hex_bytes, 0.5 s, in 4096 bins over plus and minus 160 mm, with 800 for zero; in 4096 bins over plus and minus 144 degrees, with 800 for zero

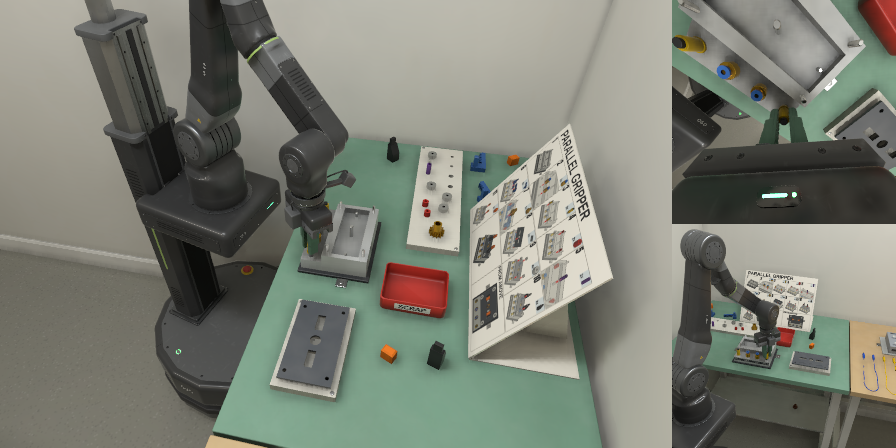R -58 709 700, 0 100 0, 53 0 -85, 13. Base. Camera 774, 0 68 73, 100 1 0

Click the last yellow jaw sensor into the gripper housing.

806805897800800800FF4800800800
